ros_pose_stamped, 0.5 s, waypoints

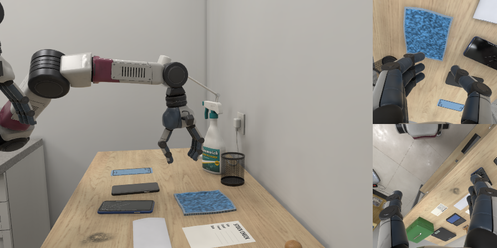R 451 85 1156, 0 0 -100, 0 100 0, 126, tips 0 -75 145, 23 74 147, 0 74 147, -23 74 147. L 654 501 1020, 6 9 -99, -56 -82 -11, 51, tips 0 41 145, 23 -28 147, 0 -28 147, -23 -28 147. Camera 1217 -204 1261, -61 78 -16, 79 61 -1
right_pose: {position: {x: 0.4514, y: 0.0848, z: 1.1560}, orientation: {x: 0.000, y: 1.000, z: 0.001, w: 0.001}}
right_gripper: {position: 0.1261}
right_thumb: {thumb_x: 0.0000, thumb_y: -0.0753, thumb_z: 0.1451}
right_index: {index_x: 0.0230, index_y: 0.0736, index_z: 0.1467}
right_middle: {middle_x: 0.0000, middle_y: 0.0736, middle_z: 0.1467}
right_ring: {ring_x: -0.0230, ring_y: 0.0736, ring_z: 0.1467}
left_pose: {position: {x: 0.6543, y: 0.5015, z: 1.0201}, orientation: {x: -0.954, y: 0.295, z: -0.017, w: 0.055}}
left_gripper: {position: 0.0508}
left_thumb: {thumb_x: 0.0000, thumb_y: 0.0409, thumb_z: 0.1454}
left_index: {index_x: 0.0230, index_y: -0.0275, index_z: 0.1470}
left_middle: {middle_x: 0.0000, middle_y: -0.0275, middle_z: 0.1470}
left_ring: {ring_x: -0.0230, ring_y: -0.0275, ring_z: 0.1470}

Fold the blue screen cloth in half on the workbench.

right_pose: {position: {x: 0.4524, y: 0.0850, z: 1.1551}, orientation: {x: 0.000, y: 1.000, z: 0.000, w: 0.000}}
left_pose: {position: {x: 0.6893, y: 0.5080, z: 0.9970}, orientation: {x: -0.938, y: 0.339, z: -0.024, w: 0.066}}
left_gripper: {position: 0.0343}
left_thumb: {thumb_x: 0.0000, thumb_y: 0.0279, thumb_z: 0.1454}
left_index: {index_x: 0.0230, index_y: -0.0260, index_z: 0.1460}
left_middle: {middle_x: 0.0000, middle_y: -0.0260, middle_z: 0.1460}
left_ring: {ring_x: -0.0230, ring_y: -0.0260, ring_z: 0.1460}
